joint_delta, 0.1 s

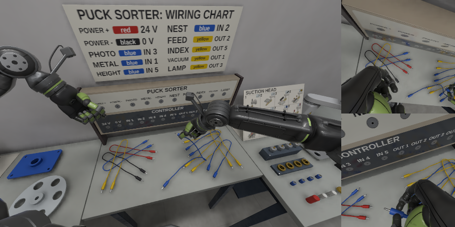R joints 92 26 -95 106 76 -61 111, 447 56 176, -30 59 -75, 87 -15 -47, 1, tips 18 34 107, 18 56 108, 6 45 63, -10 43 56, -22 42 51. L joints 123 89 -96 115 119 -90 105, 351 300 331, -5 -87 -49, -37 -44 82, 13, tips 17 -27 107, 17 -67 108, 6 -43 74, -10 -40 66, -22 -39 60. Torso joints 469. Base. Head 13 40. Camera 106 21 598, 74 17 -64, 23 -97 0

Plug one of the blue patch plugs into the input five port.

R483461499473443452723499t501517490i504484488m500499500r500500500l501499501 L500500500500500500500499t500500500i499500500m500500500r500500499l500500500 B500500500
